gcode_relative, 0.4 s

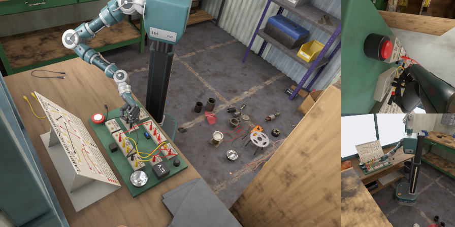R 471 -48 840, 86 -12 -50, 13 99 0, 0, tips 17 36 105, 19 56 107, 7 45 63, -10 43 56, -22 42 51. Base. Camera 1211 182 1791, -67 -3 -74, -19 97 14

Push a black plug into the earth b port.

G91 G1 X0.3 Y-0.7 Z-2.5 A0.0 B0.0 C0.0 S0.1
